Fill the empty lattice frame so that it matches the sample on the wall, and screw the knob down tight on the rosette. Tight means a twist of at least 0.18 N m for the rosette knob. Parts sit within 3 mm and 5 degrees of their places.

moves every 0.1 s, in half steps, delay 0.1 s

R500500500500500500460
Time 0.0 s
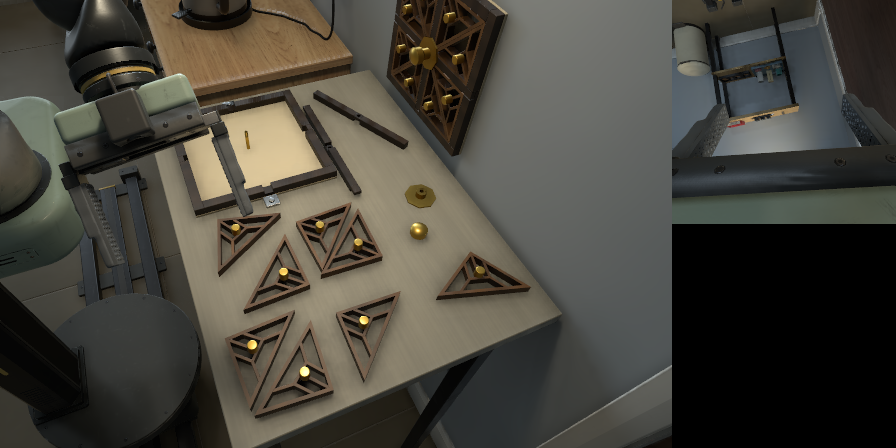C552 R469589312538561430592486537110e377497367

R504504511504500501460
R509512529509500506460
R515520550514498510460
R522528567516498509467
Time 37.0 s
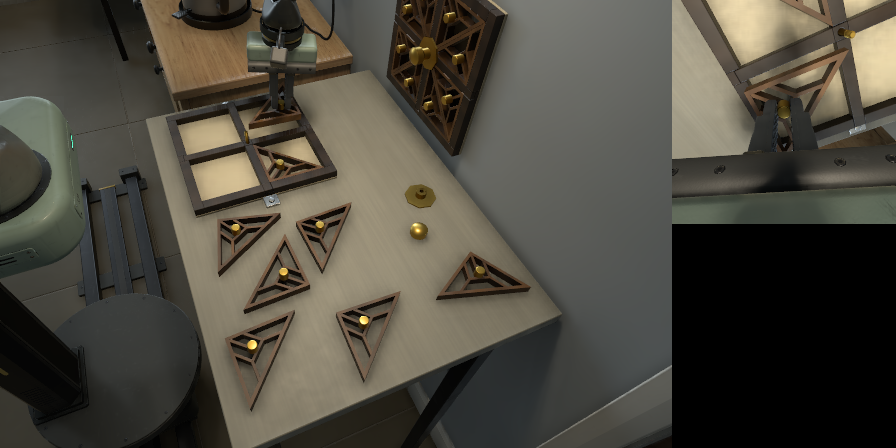C552 R481639424493600502401493491012e422517407

R500516498
R502510500
R504504499
R504502499
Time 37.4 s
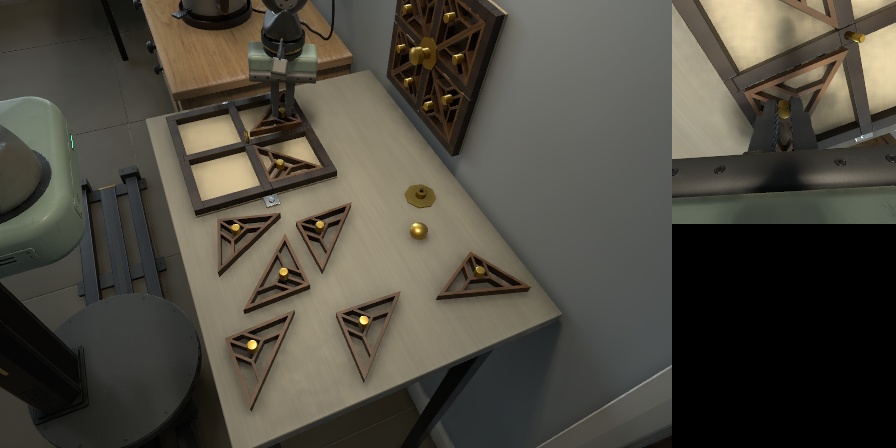C552 R481642424493600502401493491012e424518408

R502504500499500494500
R502508500496500491500
R500512500496500491500
R500514500497500492500
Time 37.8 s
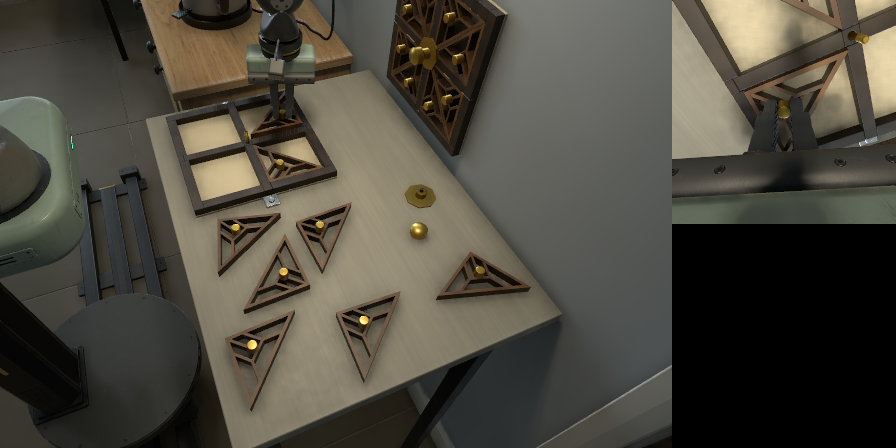C552 R481643424497600500400497492012e423518409

R500512500
R500508500
R500504500
hold
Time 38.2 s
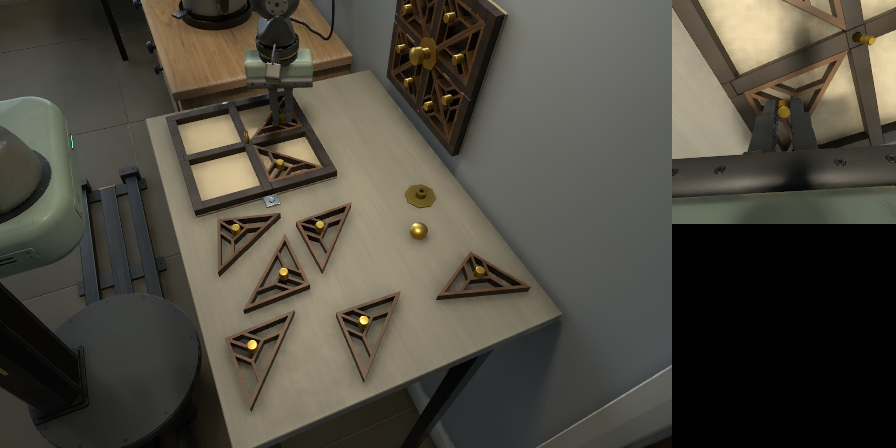C552 R481646424500600499400500492012e423519410

hold
R500502500500500500518
hold
hold
R500500500
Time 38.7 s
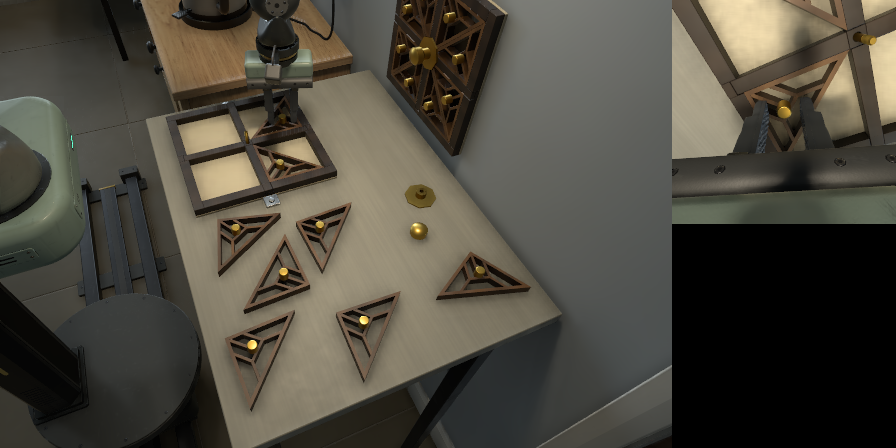C552 R481646424500600499400500492030e423519410

R500490500
R500474500
R512466488500494500500
R532468466500488500500
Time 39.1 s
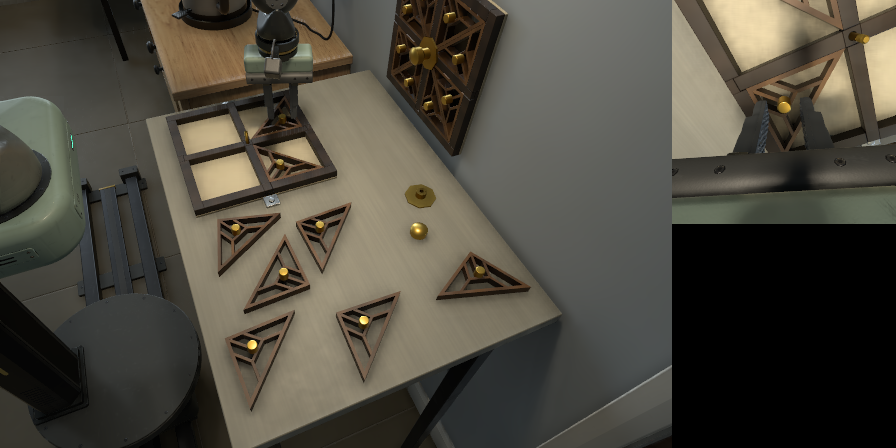C552 R481643424500600499400500492030e421518409

R551478446500482500500
R561486434500476500500
R566492429500476500500
R568494427500476500500
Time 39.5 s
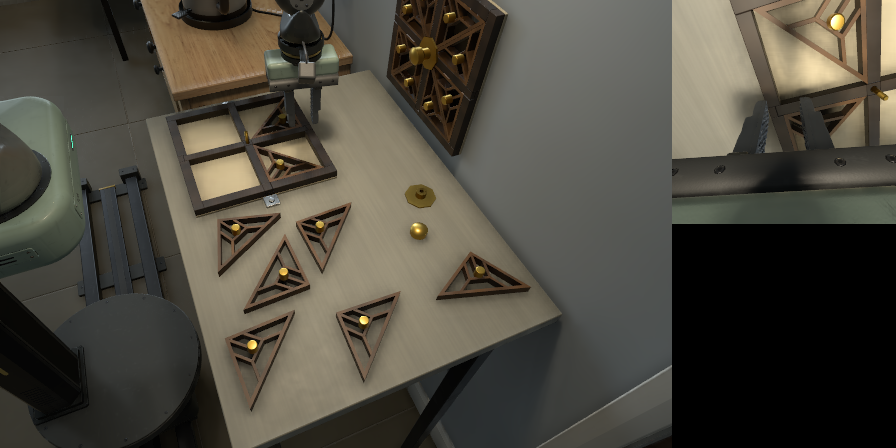C552 R493638411500600499403500476030e426517403

R568494427500476500500
R568496427500474500500
R568498427500474500500
R568498427500476500500
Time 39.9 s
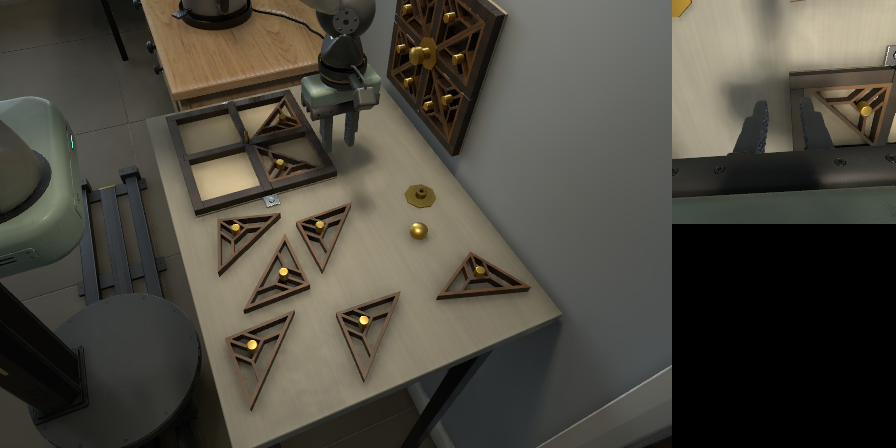C552 R508637394500600499410499457030e436521395

R566500427502476500500
R568500427502476500500
R568500427500476498500
R568502427500474498500
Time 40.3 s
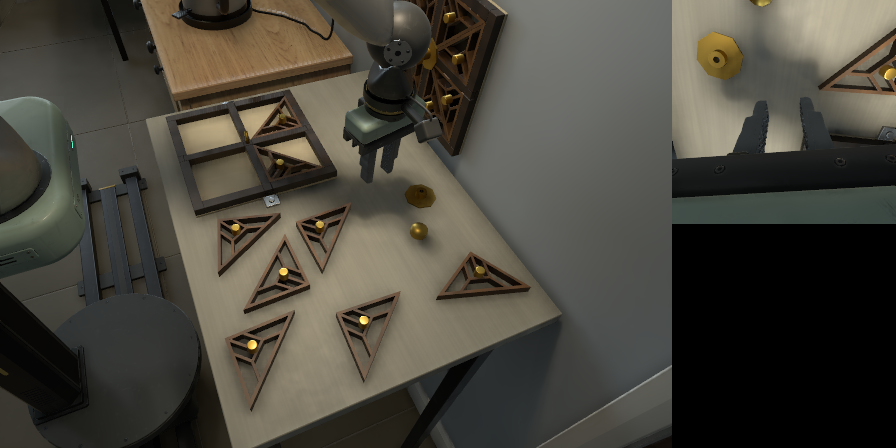C552 R521636380499600500418500443030e447527385

R566502427500474500500
R568504427500476500500
R568504429500476500500
R568506427500476498500
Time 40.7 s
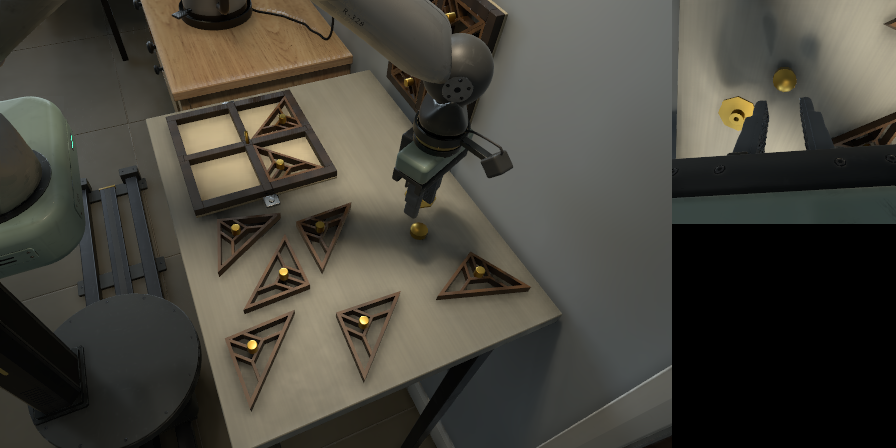C552 R536637364499600500430500428030e457537375

R566508427500476498500
R564510429500476500500
R558514439500478500500
R546518453500482498500
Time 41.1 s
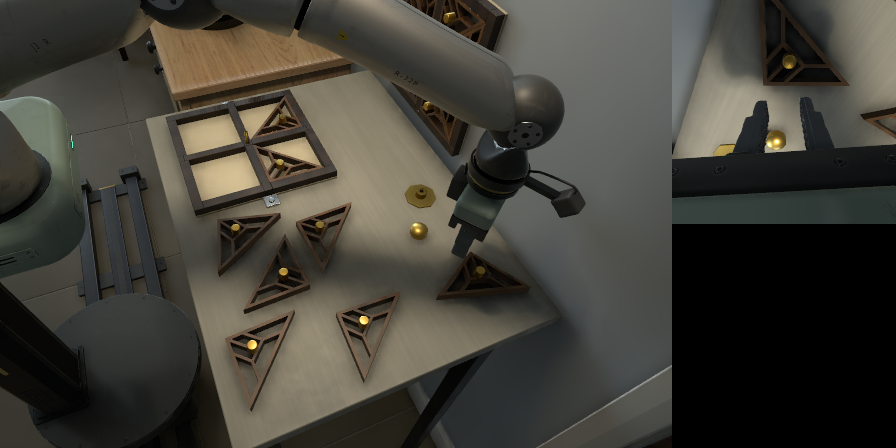C552 R553639346499600500447499415030e466554363

R529520472500488498500
R512524488
R502524498
R500524502
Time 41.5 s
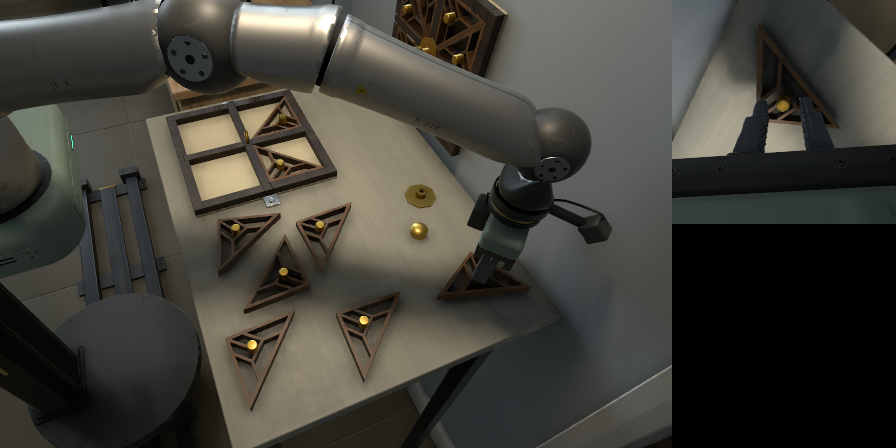C552 R558643340500600500454500411030e471567357

R500520502
hold
hold
hold
hold
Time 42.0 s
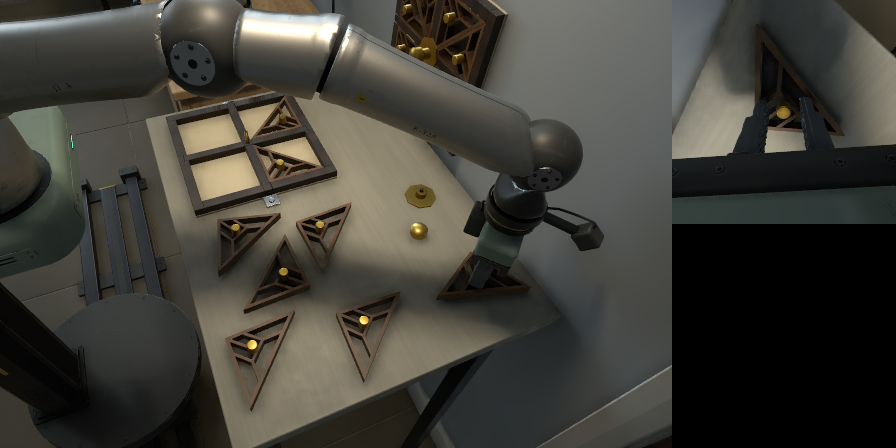C552 R558647341500600500453500412030e471569357

R500500500500498500470
hold
hold
hold
R500488500
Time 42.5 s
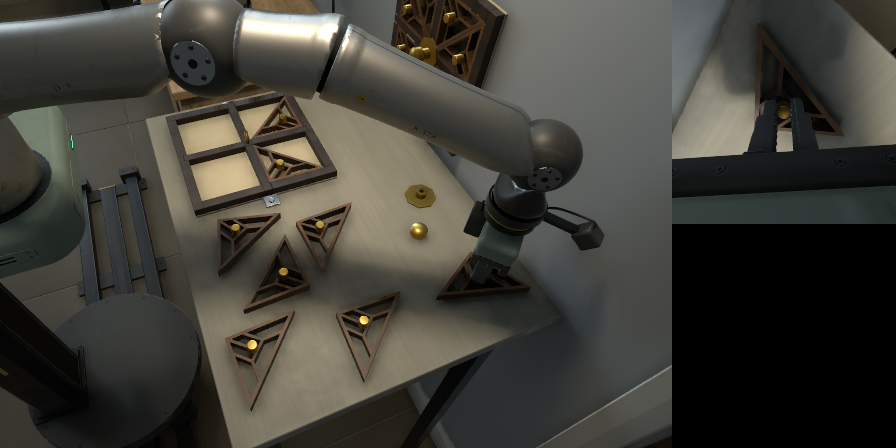C552 R558647341500600500454500411012e471569357

R500470500
R490460510500504500500
R469462530500508500500
R450470548498510500500
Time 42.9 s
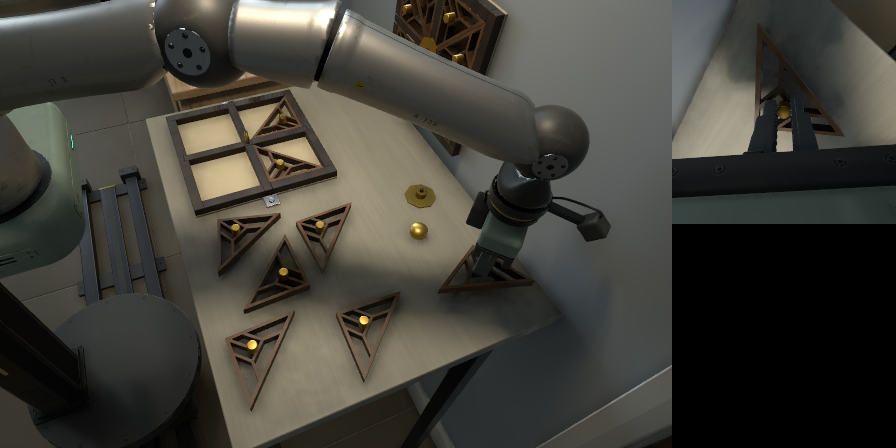C552 R557641341500600500453500412012e470564358

R436478561498512500500
R431484566498514502500
R429486566498514502500
R429490566498514502500
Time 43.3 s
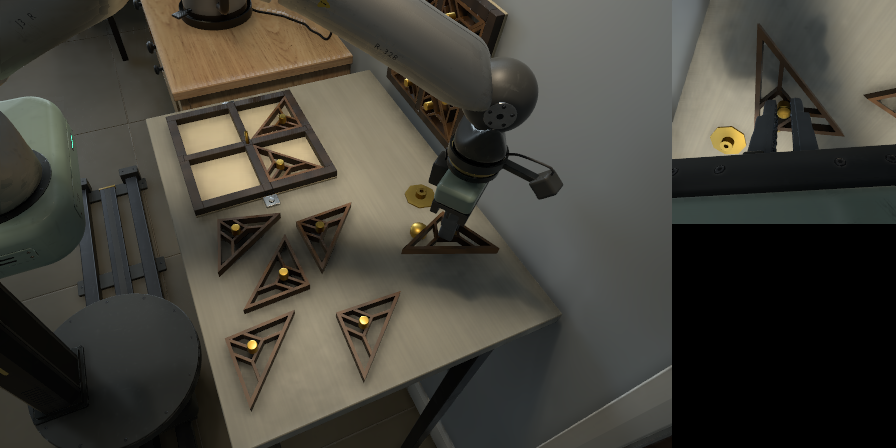C552 R544636354500600499445499416012e461544368

R429492568498514502500
R429492568498514500500
R429494566498514500500
R429494566498514502500
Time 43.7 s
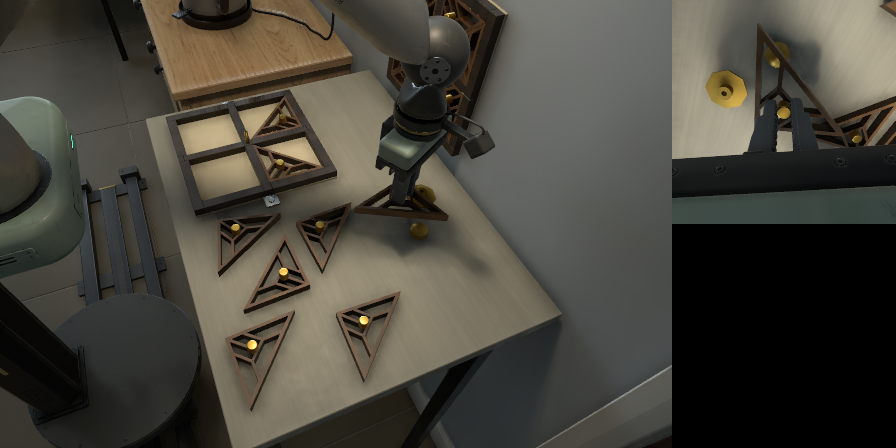C552 R528634369499600497436498423012e451530378

R431496568498514502500
R431496568496514501500
R429496566496514501500
R429498568498514500500
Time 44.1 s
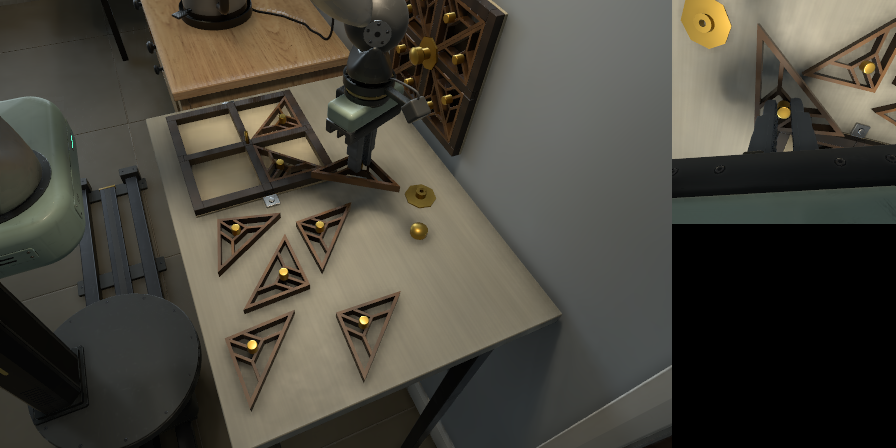C552 R512633384499600496428496431012e440521387

R431498566498514502500
R432500563498514502500
R437502558498514500500
R448504548498512500500
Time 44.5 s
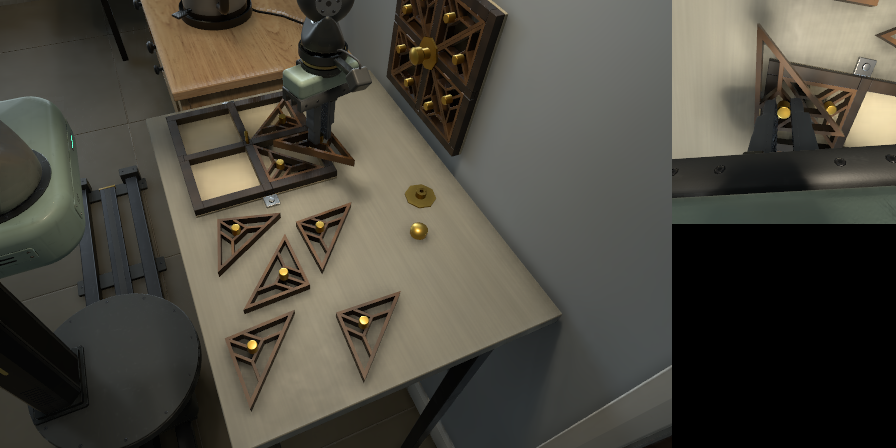C552 R496633398497600494421494439012e429516394

R462508535498510500500
R477508520500506500500
R492502510
hold
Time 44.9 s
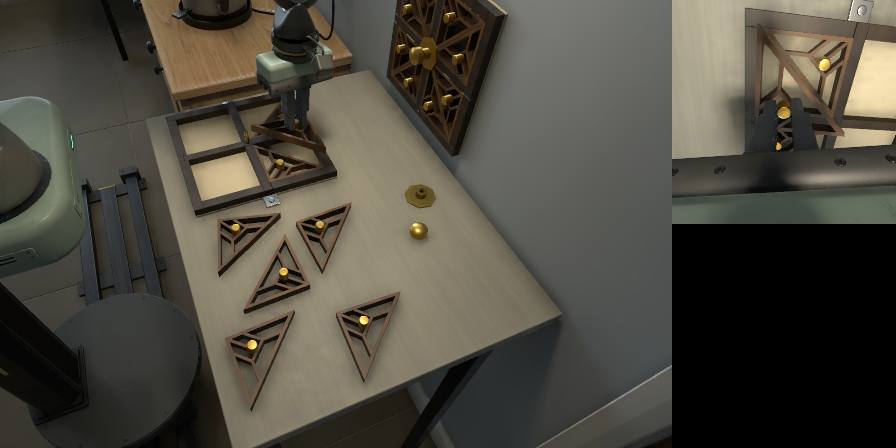C552 R488634406497600493417494445012e424514398

R500500500
hold
R500508500
R500524500500498500500
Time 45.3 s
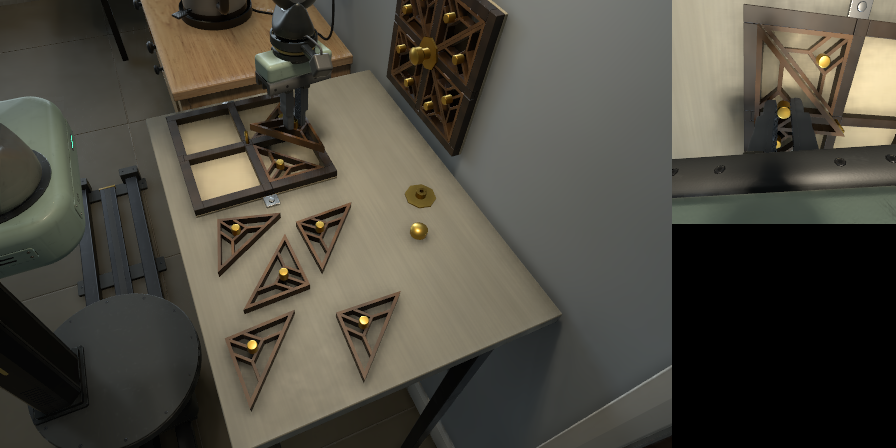C552 R487635407497600494417494445012e424514398

R500532500
R500528500
R500520500
R500512500
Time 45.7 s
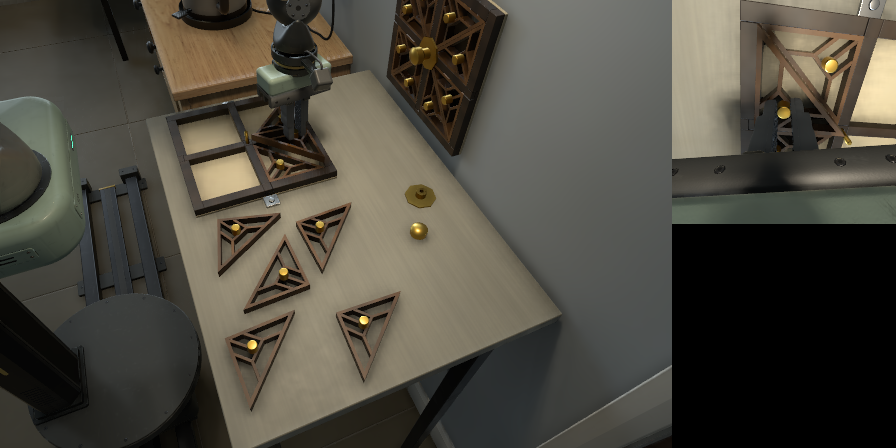C552 R487641407497600493417494444012e427517400

R502506502
R503504504
R501504504502500500500
R500506502506500497500
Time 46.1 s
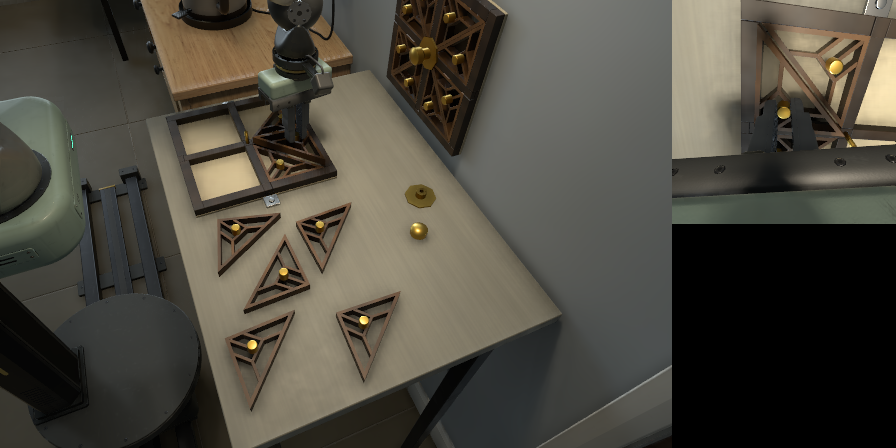C552 R488642407497600494417494444012e428518400

R500510500509500496500
R500514500508500497500
R500512500506500497500
R500510500
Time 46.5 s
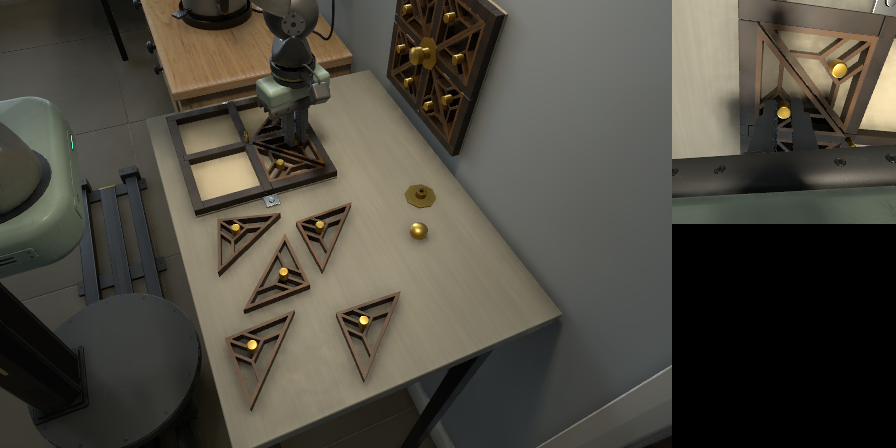C552 R488645407500600499417499444012e429517398

R500506500
hold
hold
R500502500500500500518
hold
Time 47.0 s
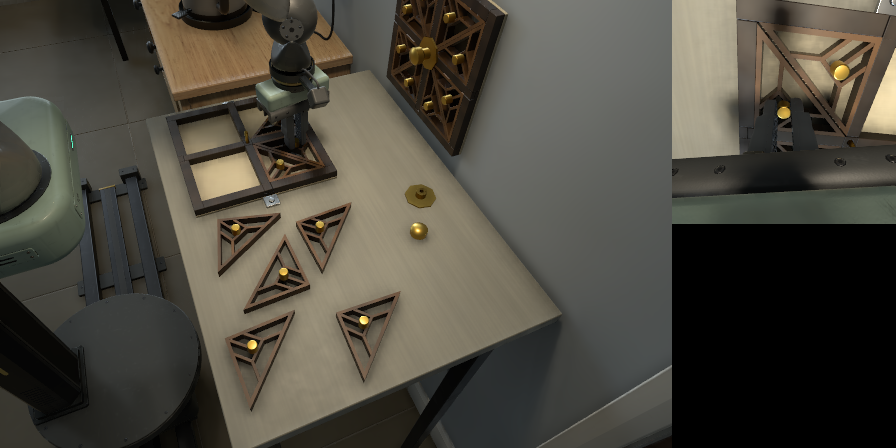C552 R488645407500600500417500444012e430518398

hold
hold
R500490500
R500474500
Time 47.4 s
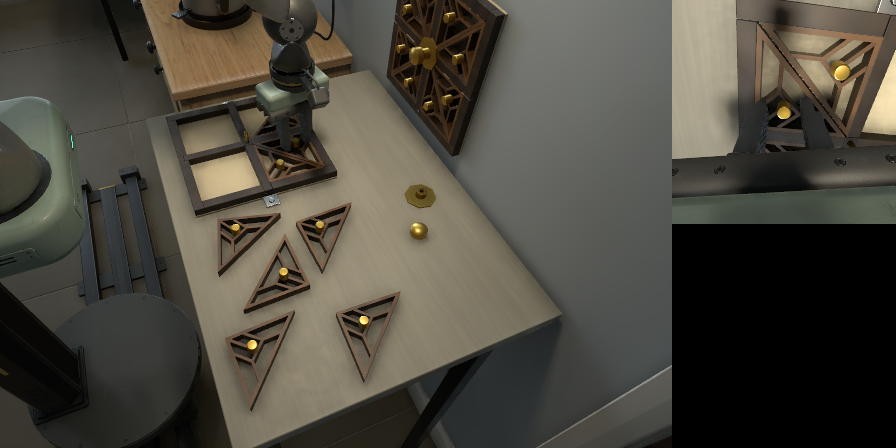C552 R488646407500600500417500444030e430518398

R505466483500494500500
R514468455500484500500
R522476429500476502500
R527484414500472502500
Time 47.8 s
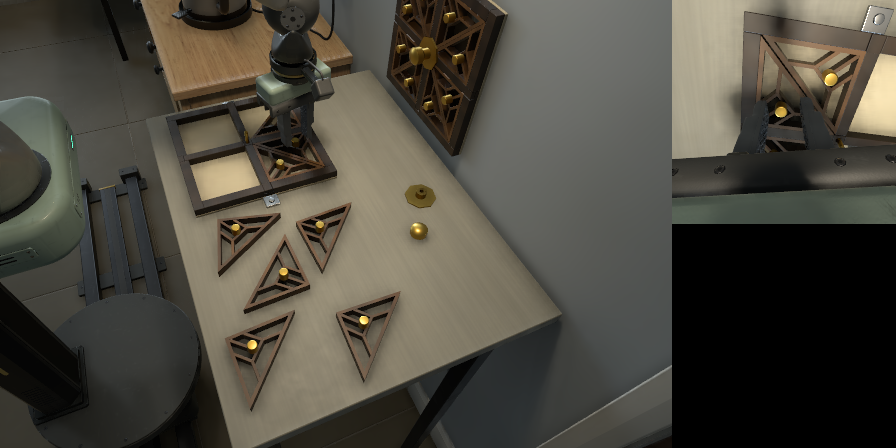C552 R489640402500600500420500440030e428515394

R530490407500470500500
R529494405500468500500
R529496405500468500500
R529498405500470500500
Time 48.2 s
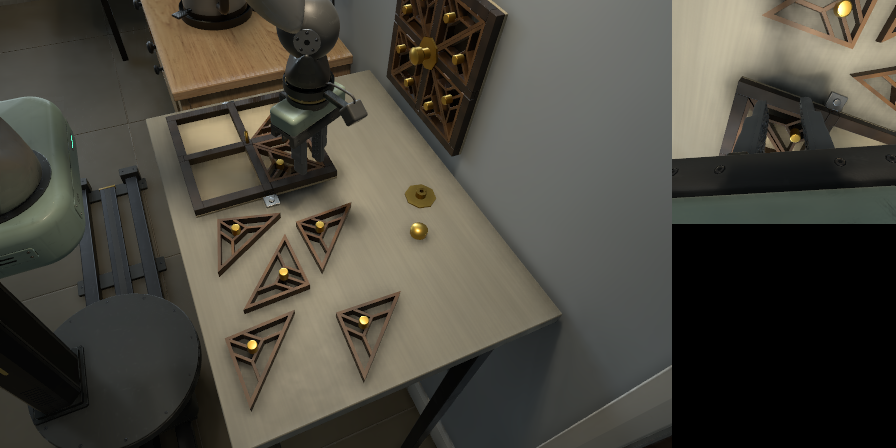C552 R494637385500600500434500425030e432514383

R527500406500470500500
R529500403500468498500
R529500403500468500500
R529502405500468500500
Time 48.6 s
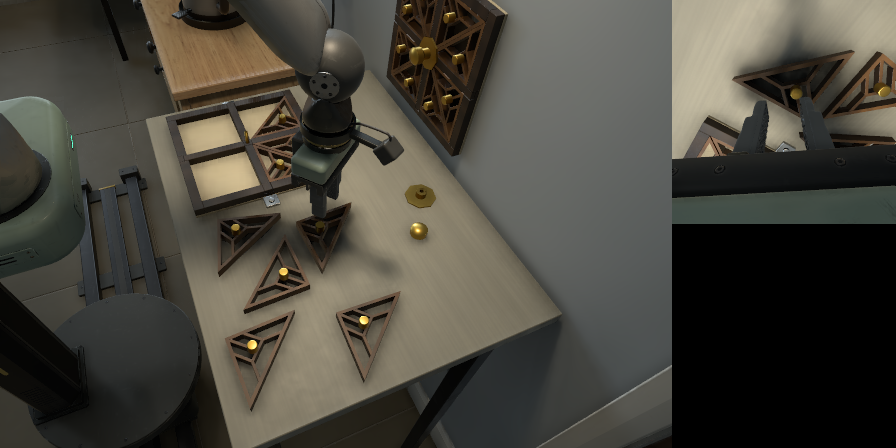C552 R502636361500600500457500410030e436516371

R530504407500468500500
R529506405500470500500
R529506405500470498500
R528510407500468498500
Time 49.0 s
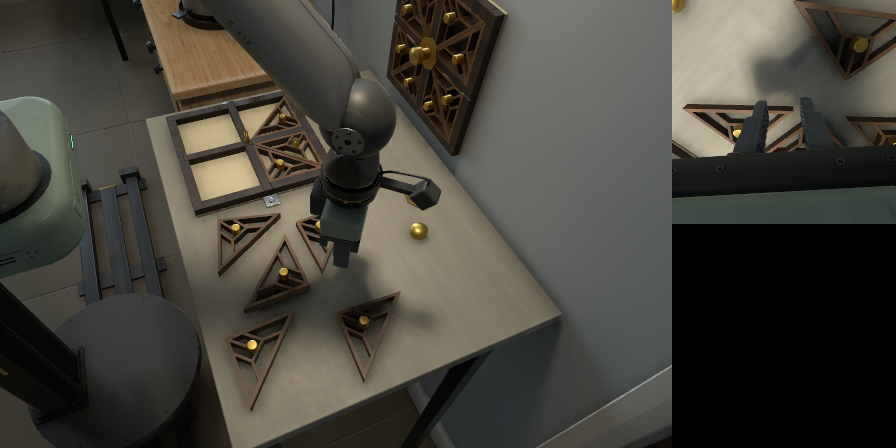C552 R508637342499600500477500403030e442521359

R524514420500472500500
R519520440500478500500
R512522463498484498500
R505522485
